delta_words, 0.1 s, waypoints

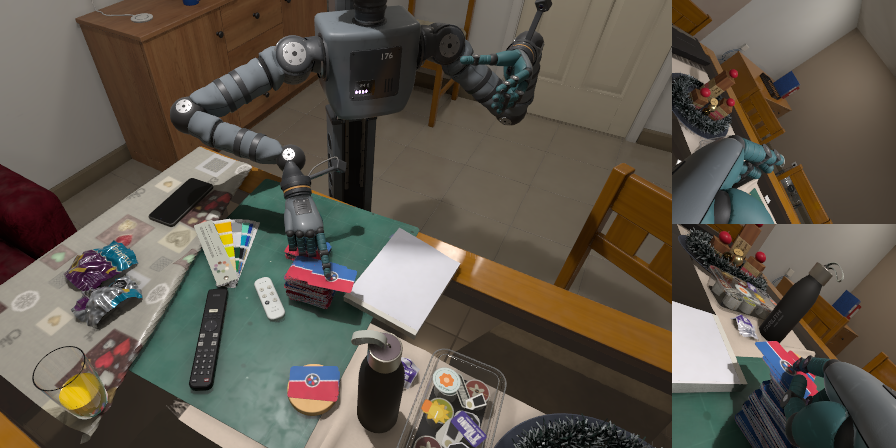R -50 728 645, 8 94 -33, 22 -34 -91, 0, tips 29 83 87, 23 127 113, 6 35 72, -9 33 68, -20 34 62. L 271 398 808, -93 -6 -37, -37 -10 93, 96, tips 15 12 123, 21 -106 124, 4 -106 125, -13 -107 122, -28 -104 102. Camera 789, -1 70 72, 100 1 0

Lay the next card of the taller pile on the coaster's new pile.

R up 15 tipaway 0t500500500i500497502m500500501r500501499l501500500 L right 0 tipaway 0
